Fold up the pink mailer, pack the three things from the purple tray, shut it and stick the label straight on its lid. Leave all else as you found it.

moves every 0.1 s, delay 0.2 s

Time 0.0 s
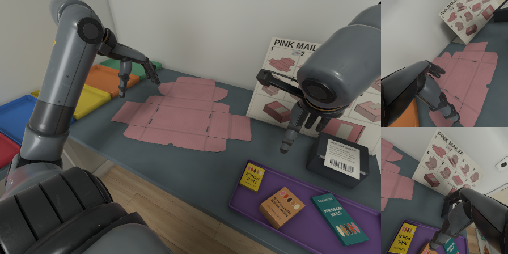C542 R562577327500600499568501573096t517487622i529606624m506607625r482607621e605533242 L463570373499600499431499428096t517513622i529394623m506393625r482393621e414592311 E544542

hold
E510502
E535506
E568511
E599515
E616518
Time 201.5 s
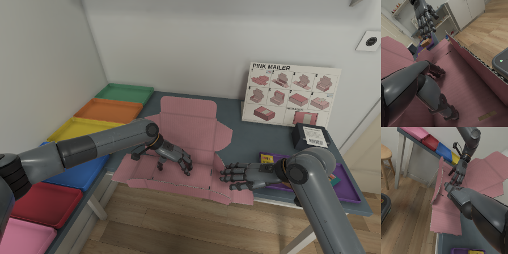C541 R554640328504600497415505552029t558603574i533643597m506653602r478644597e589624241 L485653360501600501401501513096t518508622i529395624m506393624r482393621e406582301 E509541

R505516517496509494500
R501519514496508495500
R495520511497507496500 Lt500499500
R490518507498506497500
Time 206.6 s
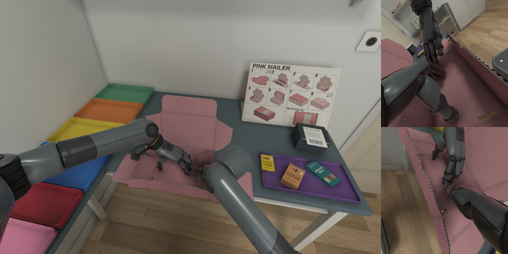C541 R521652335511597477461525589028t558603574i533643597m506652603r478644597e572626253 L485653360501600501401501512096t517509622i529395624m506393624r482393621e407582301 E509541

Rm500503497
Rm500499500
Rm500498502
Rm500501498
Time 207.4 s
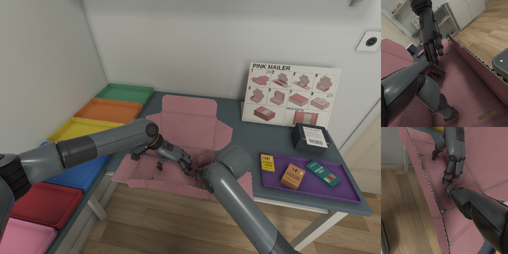C541 R521652335511597477461525589027t558603574i533643597m506651605r478644597e572626253 L485653360501600501401501512096t517509622i529395624m506393624r482393621e406582301 E509541

Rm500504493
Rm500504493
Rm500504493
Rm500503493
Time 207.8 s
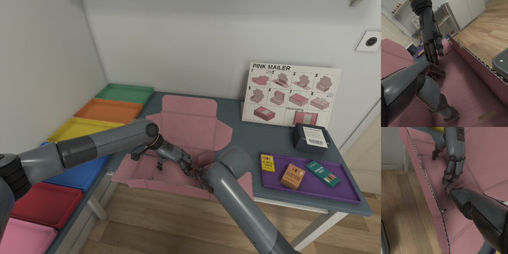C541 R521652335511597477461525589028t558603574i533643597m506652603r478644597e572626253 L485653360501600501401501512096t517509622i529395624m506393624r482393621e406582301 E509541

Rm500503493
Rm500501495
Rm500500497
Rm500501497 Lm500507502
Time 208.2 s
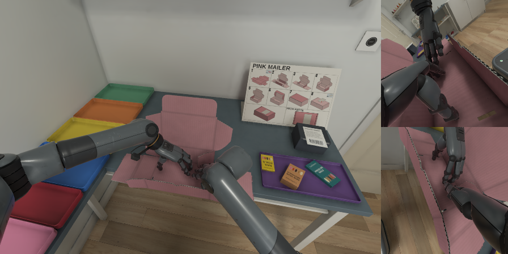C541 R521652335511597477461525589029t558603574i533643597m506654597r478644597e572626253 L485653360501600501401501512096t517509622i529395624m506393624r482393621e406582301 E509541

hold
R501500501m500501499
R506499497500497500500m500501500
R513498493501493500500m500501501
R517498491502492501500
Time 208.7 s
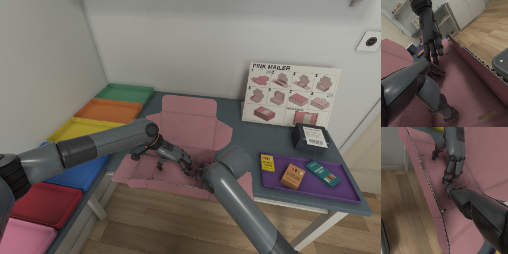C541 R522652335511597477460525588029t558603574i533643597m506654596r478644597e573626253 L485653360501600501401501512096t517509622i529395624m506393624r482393621e407582301 E509541

R520499491501493501500m500500502
R521500491501495501500m500498504
R521501492501497501500m500498504
R519501495501499501500
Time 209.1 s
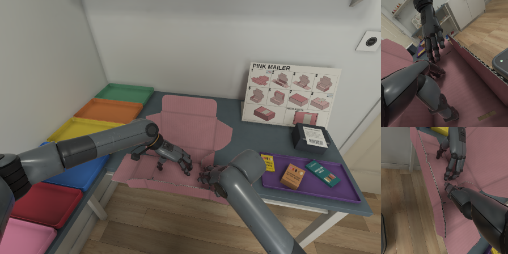C541 R530651330512597481450522584030t558603574i533643597m506655597r478644597e579626246 L485653360501600501401501512096t517509622i529395624m506393624r482393621e406582301 E509541

R517501498501501501500m500499502
R515501500501502501500
R513500502501504501500
R507497505501507500500
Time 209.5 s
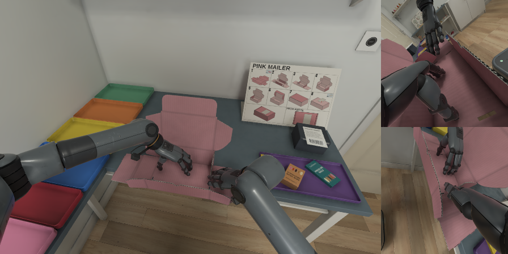C541 R538651328510598484449519584029t558603574i533643597m506653601r478644597e584626241 L485653360501600501401501512096t517509622i529395624m506393624r482393621e406582301 E509541

R503494509501510500500
R500493510502512501500
R499493510502512501500
R499493508502513500500
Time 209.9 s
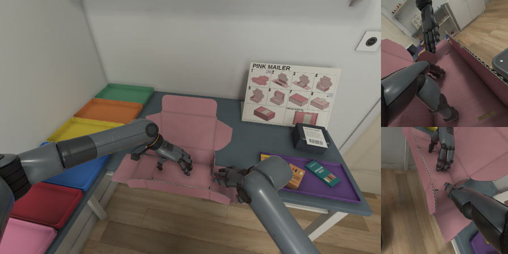C541 R540649331507599485462516591029t558603574i533643597m506653602r478644597e582626241 L485653360501600501401501512096t517509622i529395624m506393624r482393621e406582301 E509541

R499493507502514500500
R499492504502515500500
R500492502503516500500
R500493501503516499500 Lt501499500
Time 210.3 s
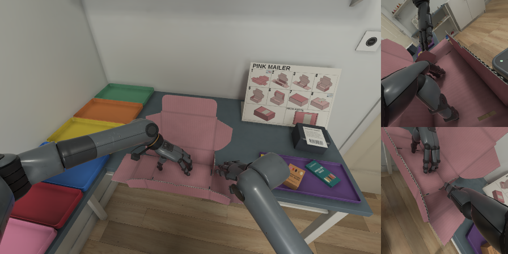C541 R540646333503599487480513597029t558603574i533643597m506653602r478644597e578627241 L485653360501600501401501512096t517509622i529395624m506393624r482393621e406582301 E509541

R499493500503516499500
R499492501503516499500
R500492501502516499500
R500493501502516499500e497500505
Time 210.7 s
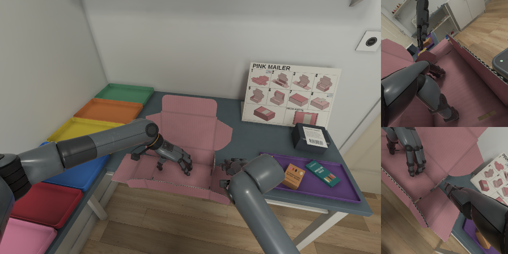C541 R539642334501600491505509600029t558603574i533643597m506653602r478644597e573629240 L485653360501600501401501513096t518509621i529395624m506393625r482393621e406582301 E509541

R499494501503516499500e504498508
R499494500503516499500e500499507
R500495500502516499500e493500505
R499495500502515499500e496499507
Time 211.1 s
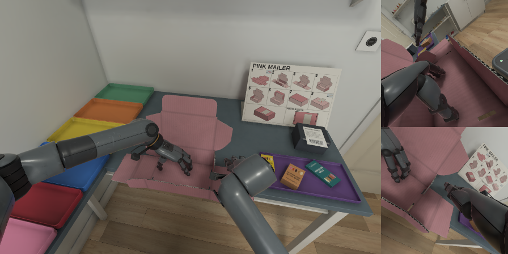C541 R539638334501600496529504595029t558603574i533643597m506653602r478644597e572629243 L485653360501600501401501513096t518509621i529395624m506393625r482393621e406582301 E509541

R499495500502514499500e501497510
R500496500502513499500e499498509
R500496500502513499500
R499496499501512499500
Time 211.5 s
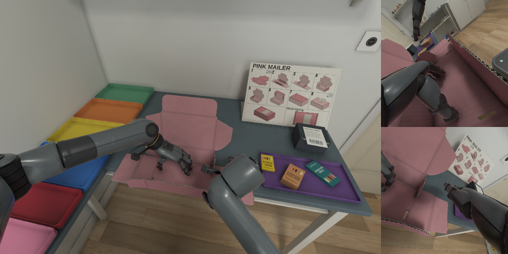C541 R539636333501600499551500586029t558603574i533643597m506653602r478644597e571628246 L485653360501600501401501513096t518509621i529395624m506393624r482393621e407582301 E509541

R499497500501510499500
R499499501501506500500
hold
hold
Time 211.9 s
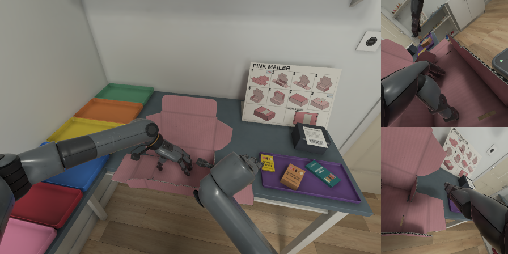C541 R539634333503600502564497577029t558603574i533643597m506653602r478644597e567628247 L485653360501600501401501513096t518509621i529395624m506393625r482393621e407582301 E509541

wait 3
Ri500501498 Lt500499500
Rt507496503i500498502m500499501
Rt521473517i499488512m500491509r500496504 Lt500499501
Rt517444535i498480518m500475518r501489511
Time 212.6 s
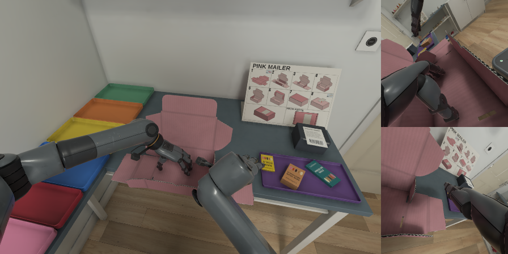C541 R539634333502600502565497576028t559602574i533642598m506653602r478644597e567628247 L485653360501600501401501513096t518509621i529395624m506393625r482393621e407582301 E509541

Rt489418546i497474519m500463520r503473520
Rt444408534m500466513r503475517
Rt447435517i498485508m500478506r502476512
Rt461469502r501486506
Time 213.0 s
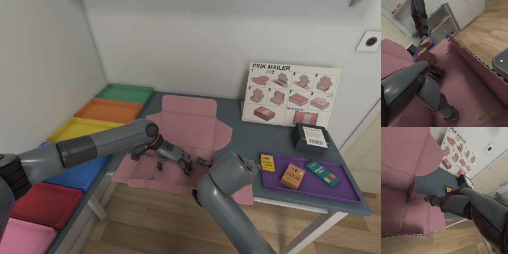C541 R539634333502600502565497576075t559524622i530613620m506617623r481621615e567628247 L485653360501600501401501512096t518509622i529395624m506393625r482393621e406582301 E509541

Rt485486497
Rt492494498 Lm500506502
Rm500499500
Rt497498499
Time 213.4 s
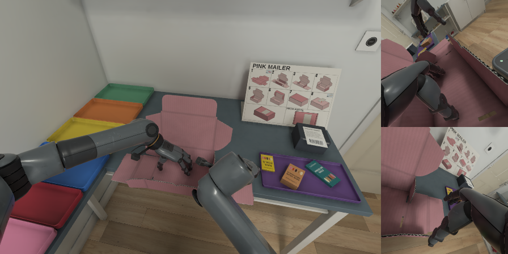C541 R539634333502600502565497576096t520489623i529606623m506608625r482607621e567628247 L485653360501600501401501512096t518509622i529395624m506393625r482393621e406582301 E509541

hold
hold
hold
hold
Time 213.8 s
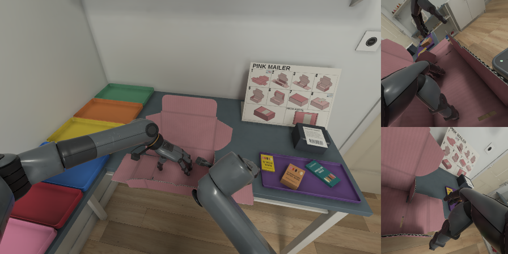C541 R539634333502600502565497576096t517487622i529606623m506607625r482607621e567628247 L485653360501600501401501512096t518508622i529395624m506393625r482393621e407582301 E509541

hold
hold
hold
hold
hold
hold
hold
hold
hold
hold
Lm500505502
hold
hold
hold
hold
Lm500505501
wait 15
Lm500505502
hold
hold
hold
hold
hold
hold
hold
hold
Lt499500500
hold
hold
hold
hold
hold
hold
hold
hold
Lt500499500
Lt500499500
Lt500499500
Lt500499500
Lt501500500
R498501497t500512502i499491501m500495500r500495500 Lt501500500
R493500487499500501500t500517502i499485501m500489500r501489500
